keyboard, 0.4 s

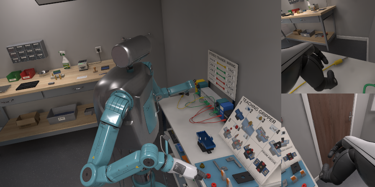R 142 671 583, 54 70 47, 66 0 -75, 12, tips 17 28 106, 18 66 108, 6 43 74. L 278 884 1613, 29 87 40, 82 -1 -57, 12, tips 17 -28 106, 17 -66 107, 6 -43 74. Base. Camera 933, -6 45 89, 99 13 0

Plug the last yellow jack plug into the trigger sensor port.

L> a5 f1 w3 q3
